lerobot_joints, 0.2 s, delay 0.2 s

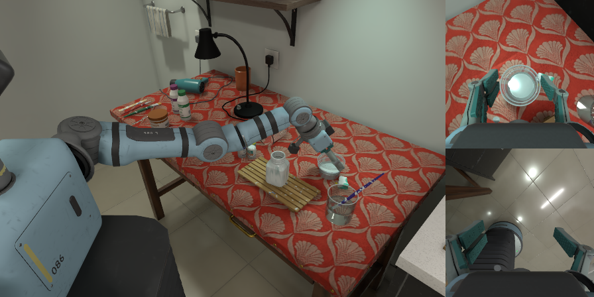R joints 70 0 45 0 -115 0, 553 -212 67, 0 0 -100, 0 -100 0, 120. L joints 68 20 36 5 -70 -3, 657 435 71, 54 21 -81, 26 -96 -7, 80. Torso joints 189. Camera 417 -304 651, -10 80 -59, 99 7 -7
{"right_j1.pos": 69.6, "right_j2.pos": 0.0, "right_j3.pos": 45.4, "right_j4.pos": 0.0, "right_j5.pos": -115.1, "right_j6.pos": 0.0, "right_grip.pos": 100, "left_j1.pos": 68.2, "left_j2.pos": 20.3, "left_j3.pos": 36.2, "left_j4.pos": 5.0, "left_j5.pos": -69.9, "left_j6.pos": -2.9, "left_grip.pos": 66, "t1.pos": 188.9}

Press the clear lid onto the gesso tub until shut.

{"right_j1.pos": 69.6, "right_j2.pos": 0.0, "right_j3.pos": 45.5, "right_j4.pos": 0.0, "right_j5.pos": -115.1, "right_j6.pos": 0.0, "right_grip.pos": 100, "left_j1.pos": 66.8, "left_j2.pos": 20.3, "left_j3.pos": 36.4, "left_j4.pos": 5.4, "left_j5.pos": -68.8, "left_j6.pos": -2.7, "left_grip.pos": 58, "t1.pos": 188.9}
